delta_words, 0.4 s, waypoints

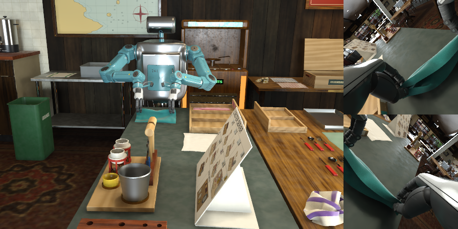R -193 538 1897, 0 100 -4, 0 -4 -100, 1, tips 16 39 123, 21 54 125, 4 55 124. L 4 538 1883, 0 100 -3, 10 3 99, 0, tips 16 -40 123, 21 -55 125, 4 -55 125. Base. Camera 601, 0 28 96, 100 -1 0

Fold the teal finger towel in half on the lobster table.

R left 1 up 39 tipaway 2 close 1t501510497i499493497m500497498 L right 1 up 38 away 1 tipaway 2t501490497i499507497m500503499 B500500500
